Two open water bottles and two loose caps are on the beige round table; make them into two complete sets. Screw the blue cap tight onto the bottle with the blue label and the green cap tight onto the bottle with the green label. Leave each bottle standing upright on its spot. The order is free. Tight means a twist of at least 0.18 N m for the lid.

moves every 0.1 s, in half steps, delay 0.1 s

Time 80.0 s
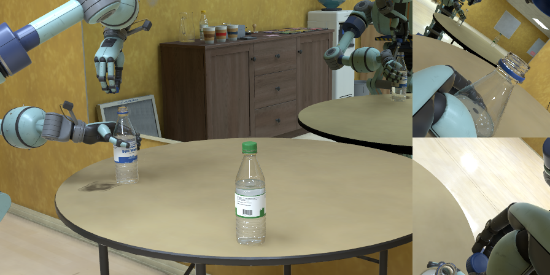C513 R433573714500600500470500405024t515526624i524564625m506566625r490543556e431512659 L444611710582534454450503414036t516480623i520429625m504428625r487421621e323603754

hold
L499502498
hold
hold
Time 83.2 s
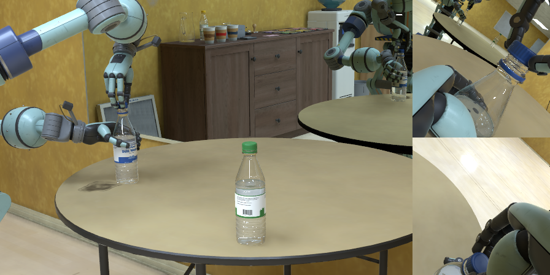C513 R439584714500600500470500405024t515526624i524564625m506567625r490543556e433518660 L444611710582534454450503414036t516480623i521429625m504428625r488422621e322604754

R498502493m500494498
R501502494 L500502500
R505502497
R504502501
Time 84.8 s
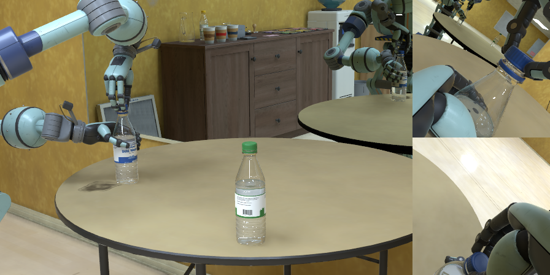C513 R439585714500600500470500405024t515527624i524564625m506566625r490543556e434519660 L444611710582533454450503414036t515480623i521429625m504428625r488422621e322604754

R499502498500516500500t502524492i498489496m499487495
R499502498500542500500t502527491i498487496m499486495
R499502498500566500500t503528490i498486496m499485494
R500502498500576500500
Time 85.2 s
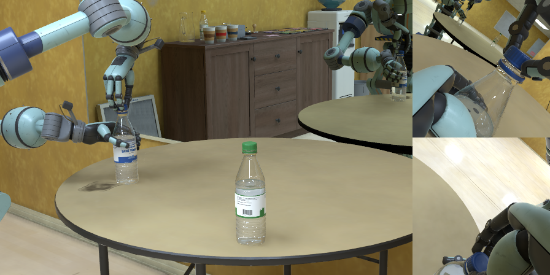C513 R439585714500600500452500412023t515527624i524564625m506566625r490543556e435520659 L443611710582533453450503414037t515480623i521429625m504428625r488422621e322604754

R500502498500582500500
R499502498500584500500
R499502498500584498500
R499502496500584498500
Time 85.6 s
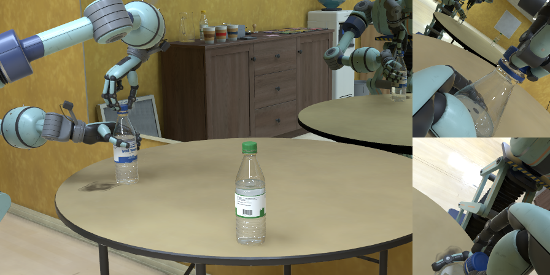C513 R439585714499600499412499453022t515528624i524563625m505566625r490543556e439524652 L444611711582534453450502414036t515480623i521429625m504428625r488422621e322604754

R499502496502584500500
R501502496502584500500
R500502498500584498500
R500502498500584498500
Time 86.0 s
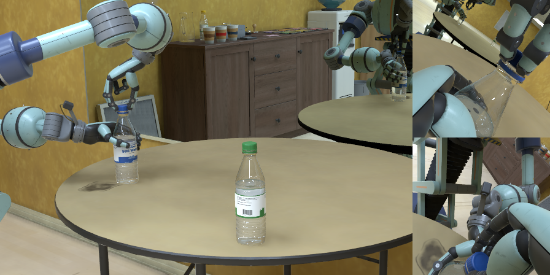C513 R439585714499600500401499511022t515528624i524563625m505566625r490543556e443525638 L444611711582534453450502414036t515480623i521429625m504428625r488422621e322604754

R499500496502584499500
R501502496502586499500t502526490
R501502496500584500500
R501502496500584500500
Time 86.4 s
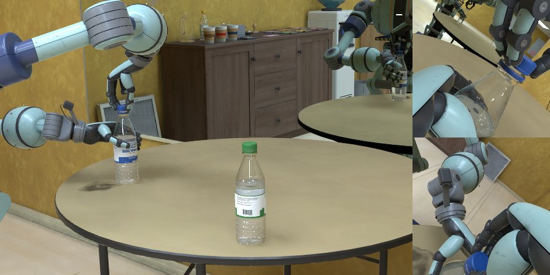C513 R439586714500600500425499566022t515528624i524563625m505566625r490543556e444525621 L444611710582534453450502414037t515480623i521429625m504428625r488422621e322604754

R501502496500584498500
R501502496500584498500
R501502494499584498500
R504502493498576491500
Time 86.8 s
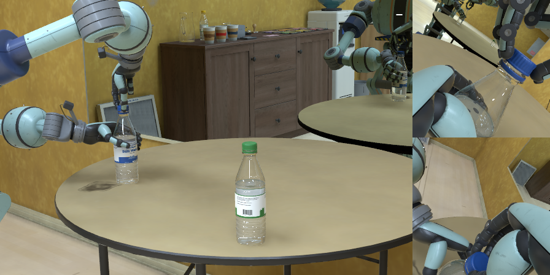C513 R439586714499600501475499597022t515528624i524563625m505566625r490543556e441520610 L444611710582534453450502414037t515480624i521429625m504428625r488422621e323603754

R504504491498562481500
R505504489495558478500
R504504491495570486500
R502502492500590500500
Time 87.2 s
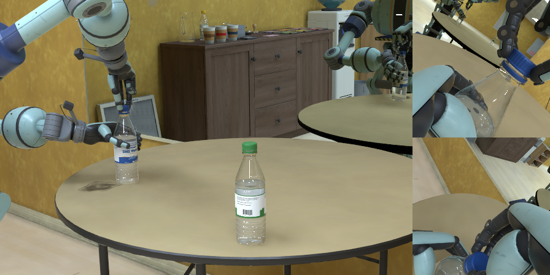C513 R439585713508600498521500598022t517527624i524564625m505566625r490543556e434507610 L444611710582534453449503414037t515481624i522429625m504428625r488421621e323604753

R498502500508608510500
R498502501510612511500t500527490
R500502500505602505500
R500502498500588500500
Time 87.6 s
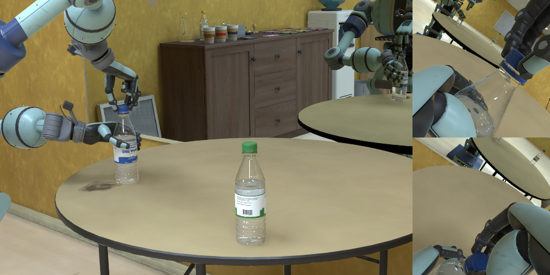C513 R439586714500600501580499559022t516527624i524563625m505566625r490543556e432501620 L444611710582534453450503414037t514481624i522429625m504428625r488422621e323604753

R499502498499584498500t499526491 Lt498475494
R499502498499584498500
R499502498498584500500
R499502498500582500500i498489496m501486495
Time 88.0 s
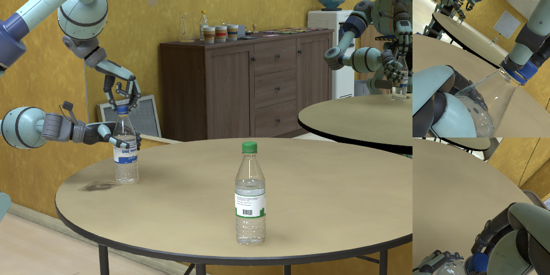C513 R439586714501600500600499503022t513527624i524562625m505566625r490543556e427497638 L444611709582534453450503414036t514481623i522430625m504428625r488422621e323604753

R499502498500578500500t504525492m501487495
R499502498498570500500
R499502498498566500500t510524492i497492497
R499502498500564500500t512523493
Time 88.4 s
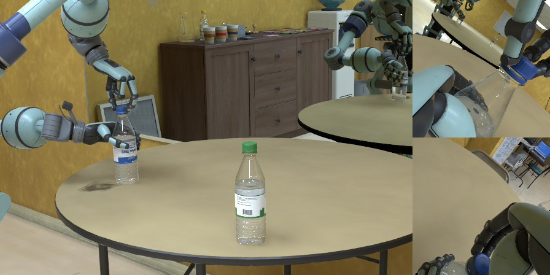C513 R439586714501600500587499452022t507527623i524561624m508567625r490543556e424497651 L444611709582533453449503414036t514481623i522430625m505428625r488422621e323604754

R499502498500564502500t514523493 Lt500475495i499513497
R499502498500566502500t515525492m498485494
R499502498500564500500t516525492
R499504498502560500500t514526491m497483493
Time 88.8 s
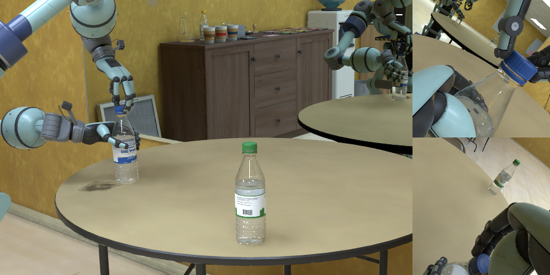C513 R439586714501600499557499418021t510528623i523559624m508568626r490543556e423501659 L443611709582533453449503414036t513481623i522431624m505429625r488422621e322604754

R499504498502538500500 Lt502474495
R497502497500516502500t500518493i500496499m498480492 L505502505
Rt494507498i500495499m500491497
Rt494505499
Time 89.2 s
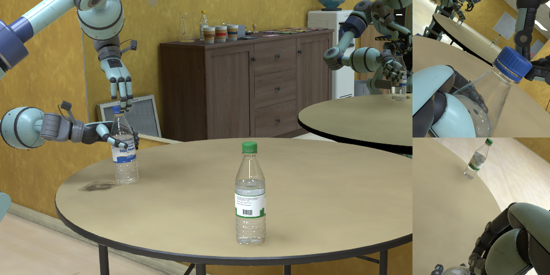C513 R439587714501600499537499407000t523546618i522556623m506556622r490543556e424504662 L443611710582533454450503414034t513480623i521432624m505430624r488423621e322604754

R499500498500500500500t494503500i500494499m500496500
Rt495504499i499493499m500495499 Lt503475495i499510498r500504499
Rt495506498m499494498
Ri499492498m499493498
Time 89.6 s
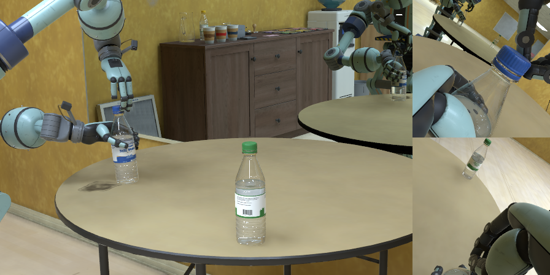C513 R440586714501600498536498407000t522545620i523555624m506555623r490543556e424504662 L443611710582533454450504413034t513480623i521432624m505430624r488423621e322604754

Rt495507497
Rt495503499i500496498m500498499r500499501 Lt504476495i500511498
Rt494489502i500508500m501509501r500499505
Rt493476504i501518501m501515501r500497509
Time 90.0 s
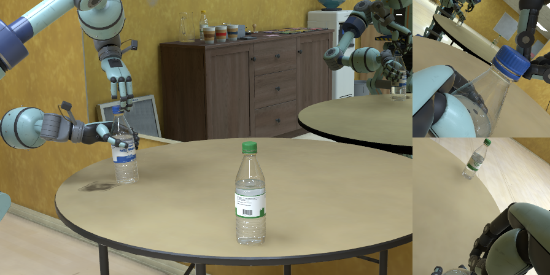C513 R440586714501600498536498407000t522544620i524555624m506555623r490543556e424504662 L443611710582533454450504413034t514480623i521432624m505430624r488423621e322604754

Rt493473504i501514501m500519502r500498508
Rt491471504i500514501r500499505 L505502497
Rt492478501m500507501r500500502 Lt502481497m500503499r500505499
Rt491480500r500500501
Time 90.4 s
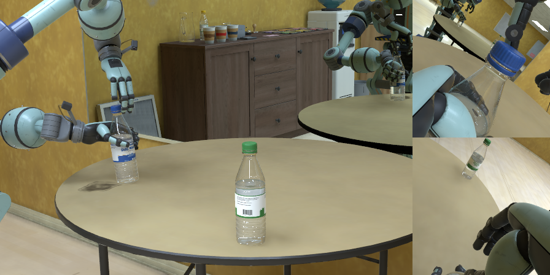C513 R440586713501600498535498407034t520525624i524573626m506574625r490540565e424504662 L443611711583533454450504413027t515476622i521434624m505434623r488423620e322604754

Rt492486499
R499498498t497497500
Rt502507501 L499502498t501479495
Rt504510501
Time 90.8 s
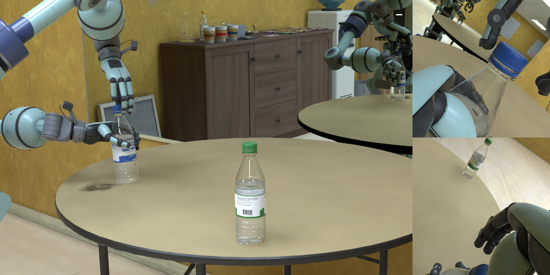C513 R439587714501600499536498407053t511507624i524576626m506575626r490540566e424504662 L444611711582534454450504414028t516477623i521434624m505434623r488424620e322604754

hold
Rt502506500
hold
R497498497502480500500t501505500
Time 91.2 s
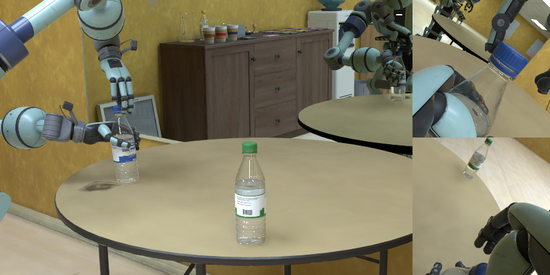C513 R439587714501600499536499407046t514515625i524576626m506575626r490540566e424504662 L444611710582534454450504414028t516477623i522434624m505434623r488424620e322604754

R494498499501454502500
R495498497500424502500t501505500e515506479
R497498495500402502500t499505499e538522456
R497500495500400500500e546532445
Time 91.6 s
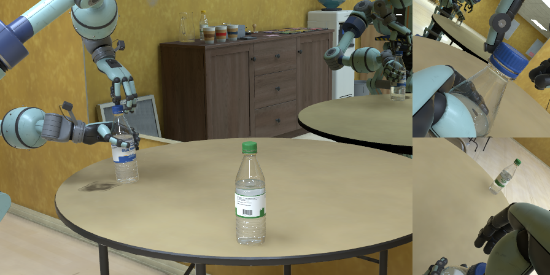C513 R439586714500600499569499428044t520517625i524576626m506575626r490540566e425502658 L443611710582534454450504414028t515477623i522434624m505434623r488423620e322604754

R497500495500410500500t494504499e549540444
R495500495500418500500t491504499
R495500495500422502500t490502499
R496500493498442501500t488501499 Lt503478496i499507499m500501500r500505499
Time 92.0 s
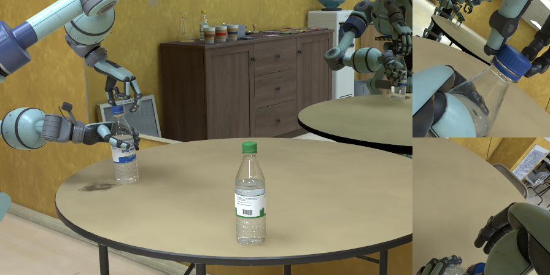C513 R439586714501600500598499482039t523521624i524576626m506575626r490540566e433507644 L444611709582534454450505414028t514478623i522435624m505435623r488423620e323604753

Rt486499500
R498500493500492500500t485497500 Lt505478496r500505499
Rt484496500 L499504514
Rt484495499 Lt506477495
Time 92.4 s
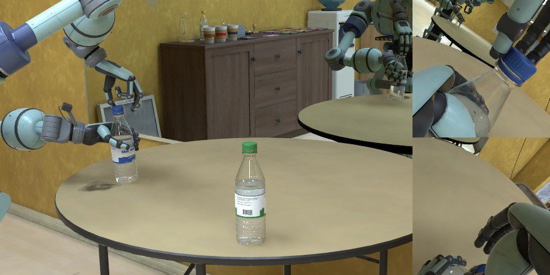C513 R439586714501600501600499501037t520523624i524576626m506575626r490540566e435508638 L444611709583533455450505413029t513479623i522435624m505435623r488424620e323604753

Rt486497500i500498500m500499500
Rt494501500i500495500m500495500
Rt496505501i500492500m500492500
Rt496508500i500490500m500490500 L499504514
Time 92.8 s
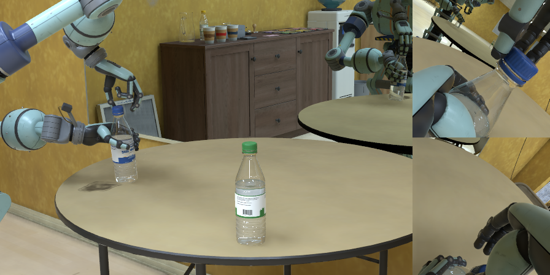C513 R439586714501600501600499501033t520524624i524573626m506572626r490540566e435508638 L444611709583533455450506413028t514478623i522434624m505435623r488425620e323605752

Rt494503500i500494500m500494500
Rt493504500i500494500m500494500 Lt506477495i498509498
Rt493501499i500498499m500499499 L495504511
Rt494510497i499494498m500495498r500500499
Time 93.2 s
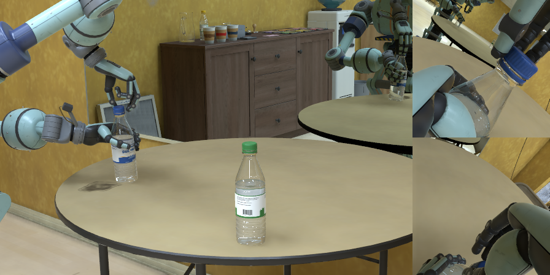C513 R439586714501600501600499501020t522528625i524564626m506563626r490540566e435508638 L444611709582534455450505413028t515478623i521434624m505435623r488425620e323604752

Rt494519494i499491497m499492496r500500497
Rt495525492i499489497m499489496
R500502492498502500500r500500497
R499500494498520500500t494518493i499497499r500500497
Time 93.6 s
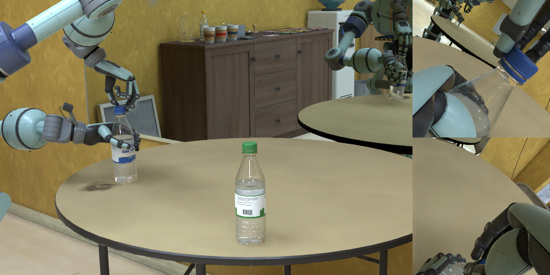C513 R439586714501600501600499501007t524535623i523553622m506562624r490540563e435508638 L444611709582534454450505414028t515478623i521434624m505435623r488425620e323604753

R501500494498546500500t494515495m500491497
R501502496500562500500t493510497i500501501m500492498r500500497
R499502494500566500500t494506498i501503501m500494498r500501497
R498502493498566500500t494500500i501502501m500497499
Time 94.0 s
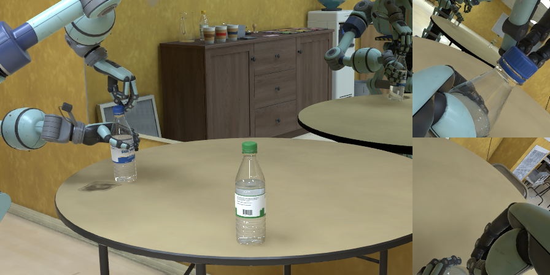C513 R439586714501600501595500470000t522541622i522554623m506559624r490540560e434508644 L444611709582534454450505414028t515478623i521434624m505435623r488425620e323604753

R498500493498566500500t494498501i501502502m500498500r500501498e487514563
R497502495500566500500t494497501i500503502m500499500r500501499
R495502497500564500500t495497501i500502501r500500501
R495502495498558501500t495498500m500499500r500500503
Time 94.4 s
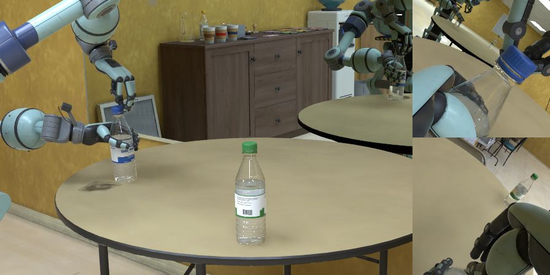C513 R439586714501600500572500430007t520536624i523557625m507560625r490542557e432509653 L443611710582534454450505414028t515478623i521434624m505435623r488425620e322604753

R495502495498548501500t496499500i500501500r500499504
R495502495500540500500t496500500
R495502497500536500500t496500500r500499503
R495502497500528502500m499498499
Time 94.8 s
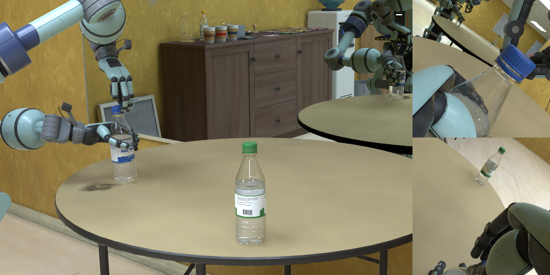C513 R439586714501600500545499411012t519533624i523558625m507561626r490541561e431512658 L443611710582533454450505413028t516478623i521434624m505435623r488425620e322604753

Ri501501500r500500502
Rt498501500r500500502
R495502497
R499500498500500500500m500498499
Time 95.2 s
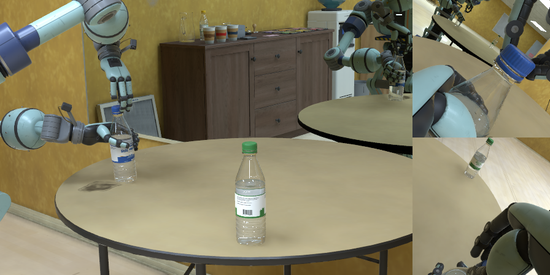C513 R439586714500600500537499407014t518532625i524559625m506562626r490541564e431513659 L443611710582533454450505414028t516477623i520434624m505435623r488425620e322604753

Lt503478495i500509498
hold
hold
hold
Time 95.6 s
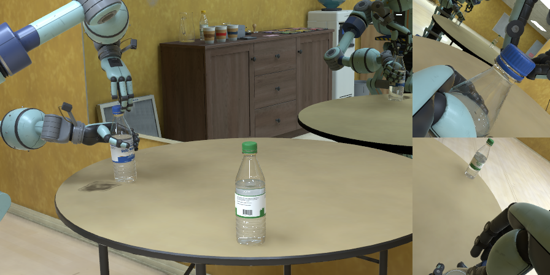C513 R440586714501600500537499407014t518531625i524559625m507562626r490540564e431513659 L443611710582533454450504414027t516477623i521434623m505435623r488425620e322604753

R499500498500500500500
hold
hold
hold
